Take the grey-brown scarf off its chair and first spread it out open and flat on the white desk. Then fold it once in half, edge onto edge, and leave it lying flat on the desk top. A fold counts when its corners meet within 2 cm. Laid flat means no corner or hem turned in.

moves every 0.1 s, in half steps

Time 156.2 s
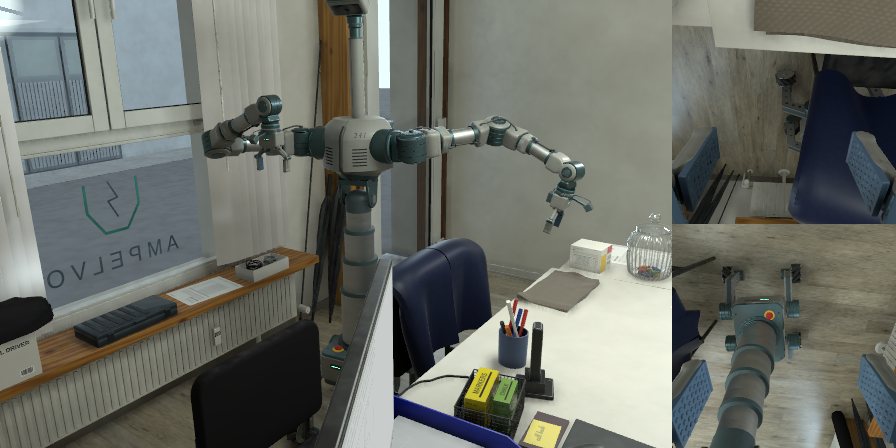C516 R443586742500600500413500549096e386566786 L686648753480597515439500421086e644565797

hold
hold
hold
hold
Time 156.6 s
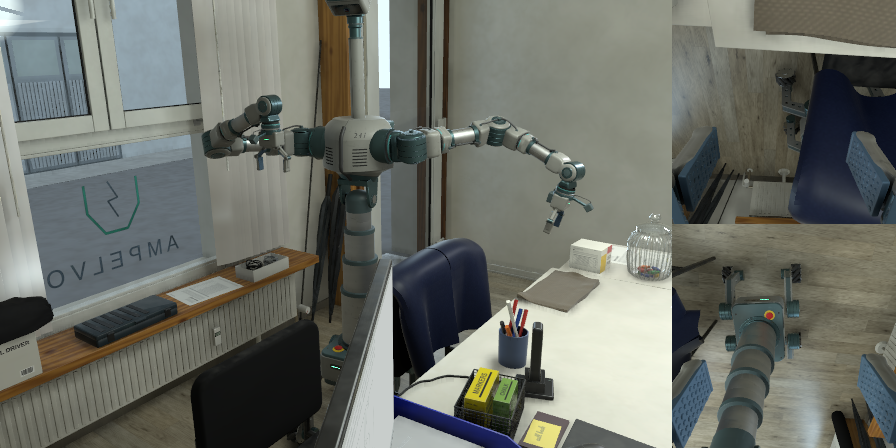C516 R443586742500600500413500549096e386566786 L686648753480597516439500421086e644565797

hold
hold
hold
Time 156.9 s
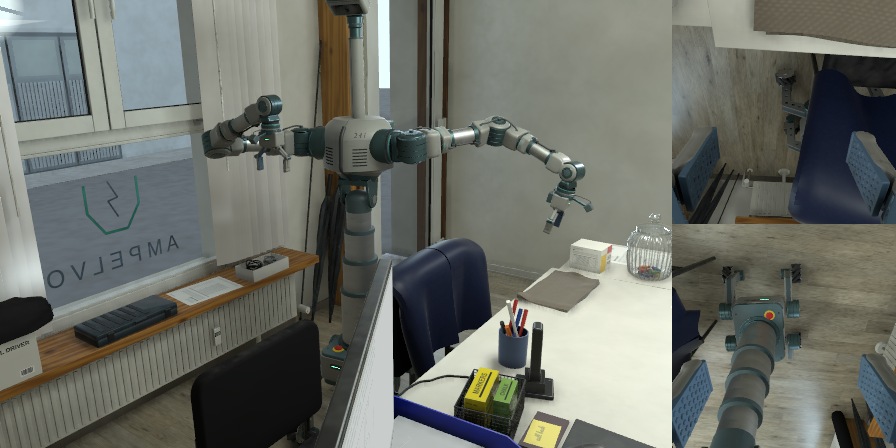C516 R443586742500600500413500549096e386566786 L686648753480597516439500421086e644565797

hold
hold
hold
hold
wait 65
done
